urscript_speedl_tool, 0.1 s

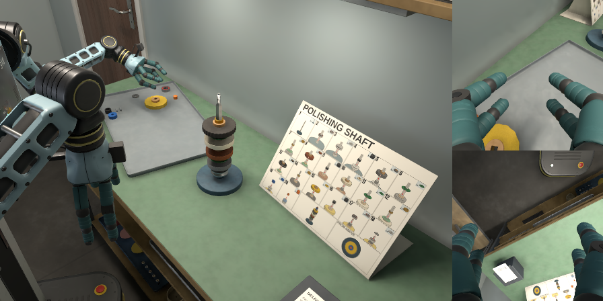R -209 459 452, 0 100 0, -20 0 98, 112, tips 19 -66 131, 19 66 131, -19 66 131, -19 -66 131. L -262 655 1327, 84 50 -22, -25 -1 -97, 48, tips 19 32 131, 19 -32 131, -19 -32 131, -19 32 131. Base. Camera 812, 0 60 80, 100 0 0

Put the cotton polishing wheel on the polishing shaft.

speedl(in_tool([0.000, 0.000, 0.000, 0.00, 0.00, 0.00]), a=5) # right
rq_move(0) # right
set_thumb([0.000, 0.000, 0.000]) # right
set_index([0.000, 0.000, 0.000]) # right
set_middle([0.000, 0.000, 0.000]) # right
set_ring([0.000, 0.000, 0.000]) # right
speedl(in_tool([-0.172, -0.140, -0.008, 0.32, 0.02, -0.19]), a=5) # left
rq_move(145) # left
set_thumb([0.000, 0.000, 0.000]) # left
set_index([0.000, 0.000, 0.000]) # left
set_middle([0.000, 0.000, 0.000]) # left
set_ring([0.000, 0.000, 0.000]) # left
set_base([0.000, 0.000, 0.00])
